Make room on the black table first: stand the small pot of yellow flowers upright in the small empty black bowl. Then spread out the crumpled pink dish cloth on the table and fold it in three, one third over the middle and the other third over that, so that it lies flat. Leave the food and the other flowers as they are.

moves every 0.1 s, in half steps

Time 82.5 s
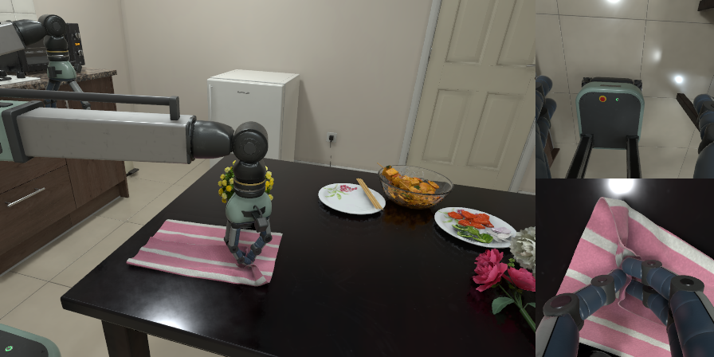C525 R494612394500600500408500461000t500493646i512506647m488507647e469550394 L342572529500600500596500472126t500575645i512426647m488426647e326517511

Rt500483499i500517499m500516499
Rt500482500i500518500m500517500
hold
Rt500495500
Ri500502500m500502500
hold
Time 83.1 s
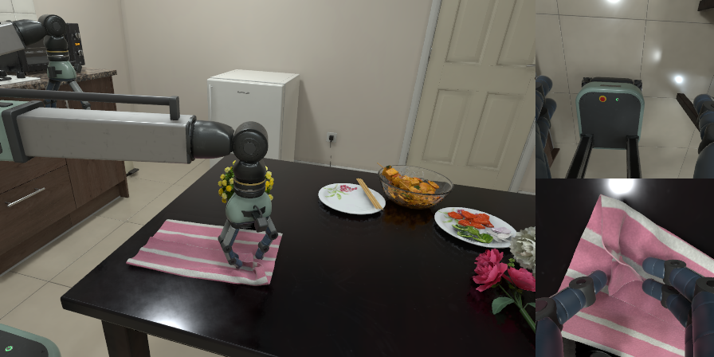C525 R494612394500600500408500461032t500475645i512524646m488524647e469550394 L342572529500600500596500472126t500575645i512426647m488426647e326517511

hold
R487500501
R477504501
R480510506
R496512511
R517508516502498498500
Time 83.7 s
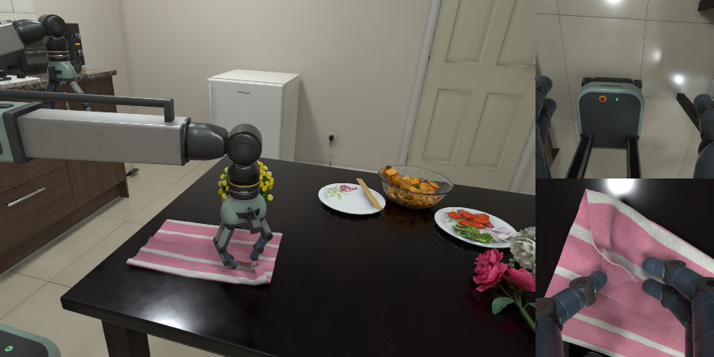C525 R492613395500600500408500461032t500475645i512524646m488524647e467552395 L342572529500600500596500472126t500575645i512426647m488426647e326517511

R533502519
R541496519503500496500
R543494519504500493500
R539494518500500488500
R535494517499500485500
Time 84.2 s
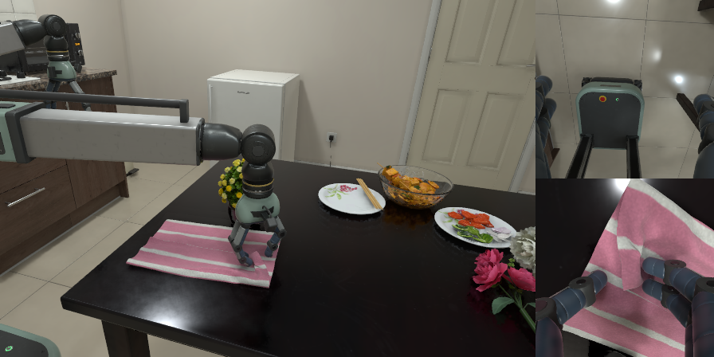C525 R500614398503600502408504461032t500475645i512524646m488524647e473552397 L342572529500600500596500472126t500575645i512426647m488426647e326517511

R533494517495500483500
R532494515495500483500
R524496511495500487500
R517500508494500489500
R509504506491502492500
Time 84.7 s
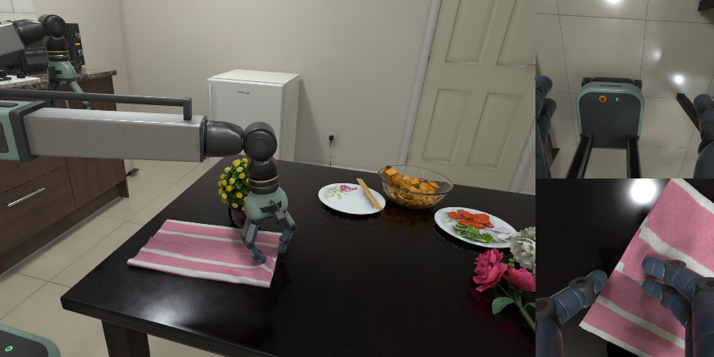C525 R507613401514599499409512460032t500475645i512524646m488524647e473552401 L342572529500600500596500472126t500575645i512426647m488426647e326517511

R503504505491502494500
R502502502
R500498502496500497500
R500484500
R498466502
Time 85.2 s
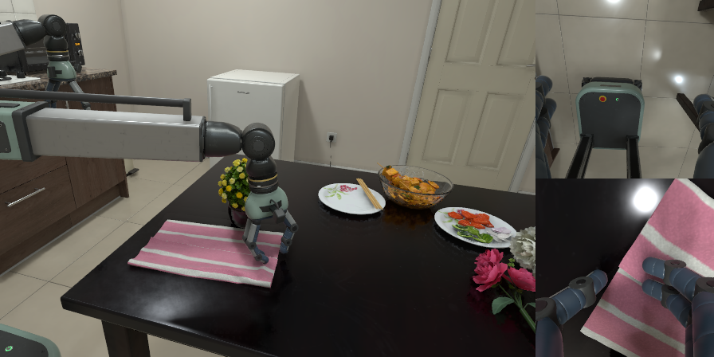C525 R507614401516599495409513461032t500475645i512524646m488524647e472553403 L342572529500600500596500472126t500575645i512426647m488426647e326517511

R496446501
R490436500500498500500
R478436499501490506500
R464444499501480513500
R451454498503474517500
